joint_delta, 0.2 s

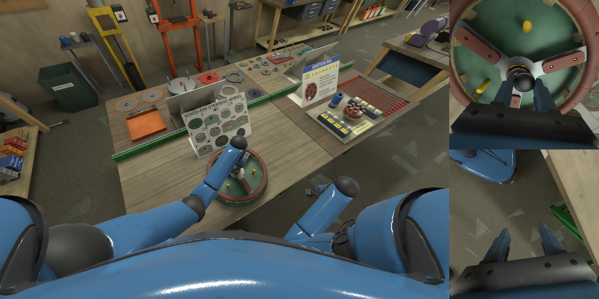R joints 48 -7 121 0 -114 38, 277 -437 104, 0 0 -100, 100 7 0, 58. L joints -35 23 82 0 -105 3, 481 -68 97, 0 1 -100, 53 85 1, 40. Torso joints 789. Base. Camera 101 -2 848, 55 -1 -83, -2 -100 0

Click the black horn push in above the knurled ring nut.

R500500500500500500500 L489509485503508512490 B500500500
